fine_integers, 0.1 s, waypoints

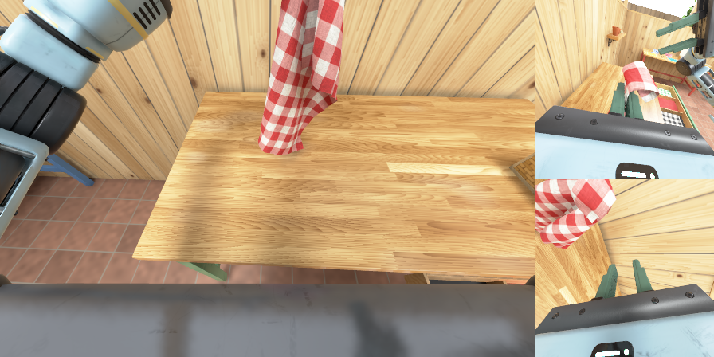R 565 -195 1301, 84 0 -54, 54 -2 84, 28. L 627 -73 1232, 6 -99 -14, -100 -6 -1, 4. Base. Head 0 55. Camera 204 0 1246, 57 0 -82, 0 -100 0
56465,-19530,130061,16343,16067,8840,2808,62672,-7338,123177,13618,-12850,11884,394,0,0,0,13,9601

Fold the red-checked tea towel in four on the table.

56045,-22426,124510,16414,17782,7387,2808,63711,-4259,121167,14272,-12538,12193,570,48,51,-2,-27,9589
